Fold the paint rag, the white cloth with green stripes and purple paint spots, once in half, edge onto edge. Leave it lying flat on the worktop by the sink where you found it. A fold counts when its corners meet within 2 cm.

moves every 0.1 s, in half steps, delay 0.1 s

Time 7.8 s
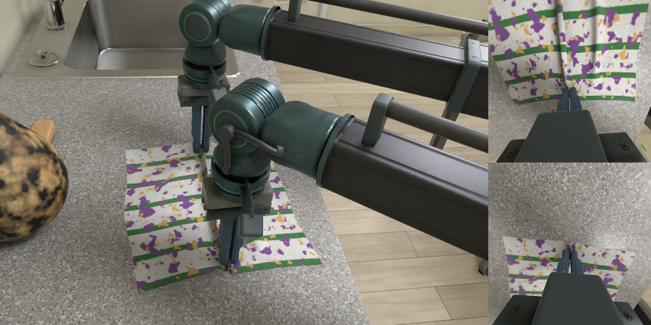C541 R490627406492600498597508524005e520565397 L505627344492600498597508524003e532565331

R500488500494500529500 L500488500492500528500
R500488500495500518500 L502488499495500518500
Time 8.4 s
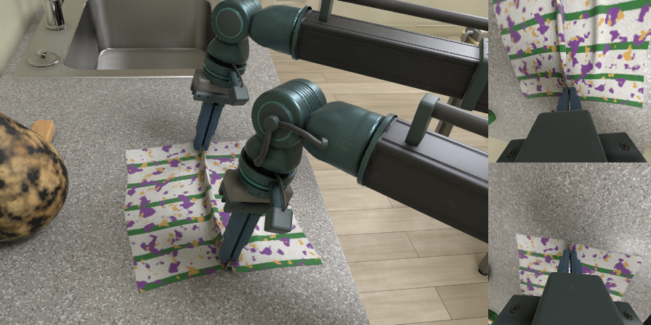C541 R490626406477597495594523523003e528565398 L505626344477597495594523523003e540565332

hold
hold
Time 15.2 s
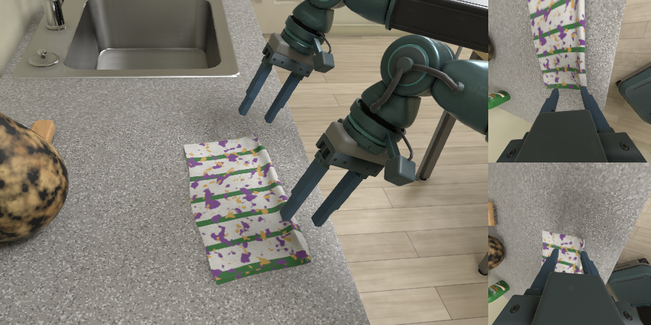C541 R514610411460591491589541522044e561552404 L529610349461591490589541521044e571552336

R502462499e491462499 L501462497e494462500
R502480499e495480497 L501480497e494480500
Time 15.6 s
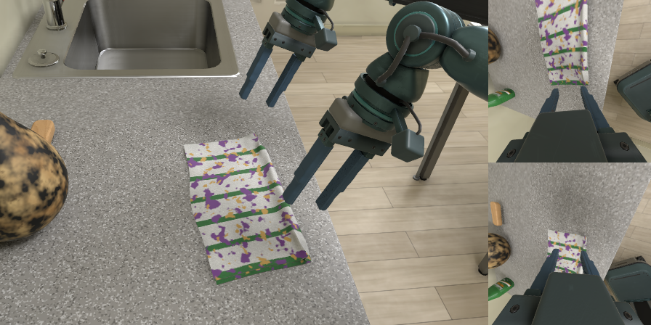C541 R514603412462592491589539522044e559545404 L529603349462592491590539521044e570545336

hold
hold
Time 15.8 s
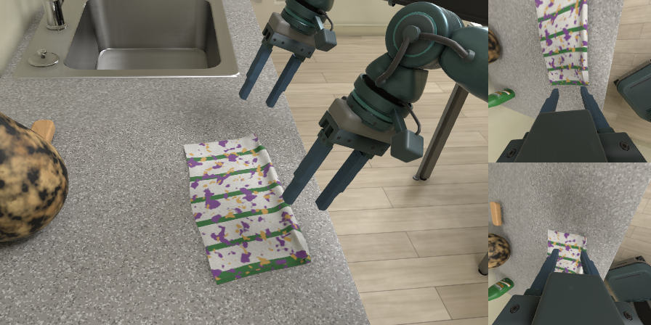C541 R514603411462592491589539522044e560545404 L529603349462592491590539521044e570545336

R502496499
hold
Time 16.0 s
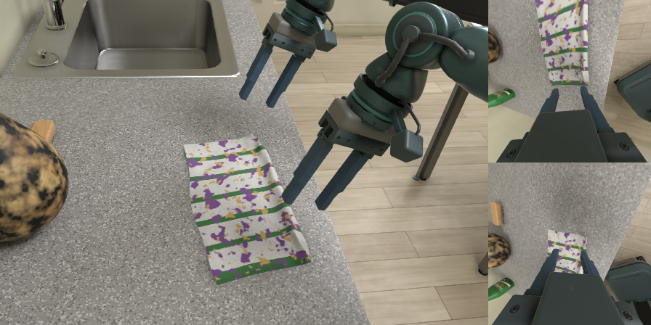C541 R514603411462592491589539522044e560545404 L529603349462592491590539521044e570545336

hold
hold
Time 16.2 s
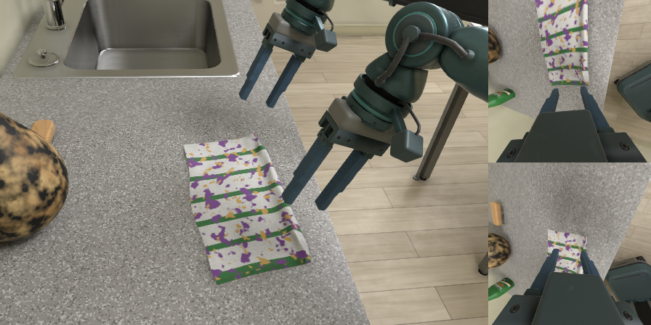C541 R514603411462592491589539522044e560545404 L529603349462592491590539521044e570545336

hold
hold
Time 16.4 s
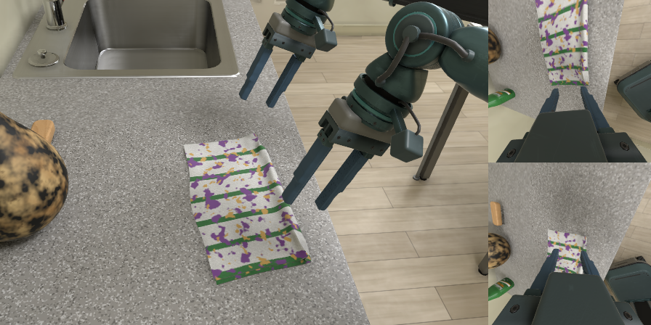C541 R514603411462592491589539522044e560545404 L529603349462592491590539521044e570545336

hold
hold
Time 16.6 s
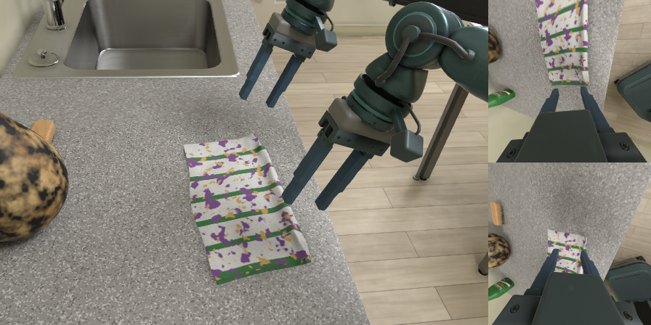C541 R514603412462592491589539522044e560545404 L529603349462592491590539521044e570545336

done
